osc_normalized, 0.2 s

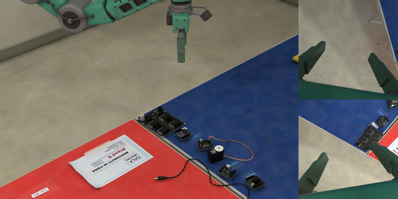R 369 -302 969, 0 0 -100, 0 -100 0, 104. L 330 6 988, 0 0 -100, 0 -100 0, 104. Base. Camera 450 -1700 1748, -12 81 -57, 99 10 -6

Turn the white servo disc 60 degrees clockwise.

[0.000, 0.001, -0.123, 0.000, 0.000, 0.000, -1.00, 0.000, -0.001, -0.126, 0.000, 0.000, 0.000, -1.00, 0.000, 0.000, 0.000]
